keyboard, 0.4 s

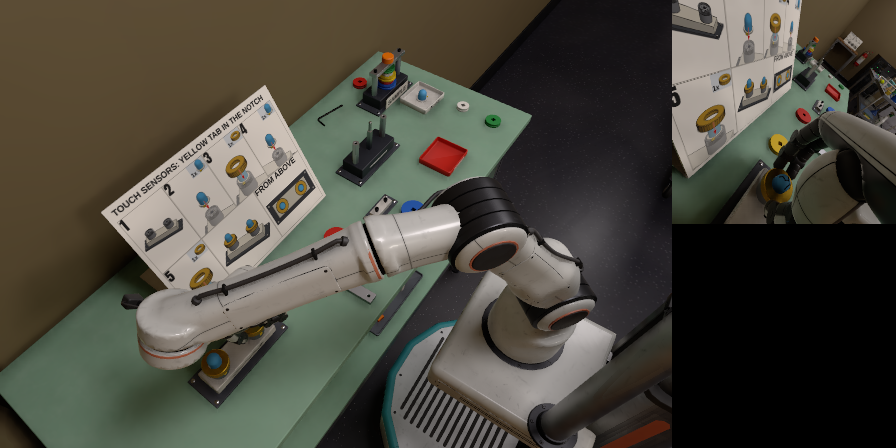R -176 826 380, 0 100 0, 48 0 88, 41, tips 21 35 176, 33 98 178, 8 96 177, -14 58 83, -30 58 75. Camera 1749, -2 81 59, 100 2 0

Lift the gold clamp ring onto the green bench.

> r1 w1 q22 x14 ring -1 2 -4 little -1 2 -3
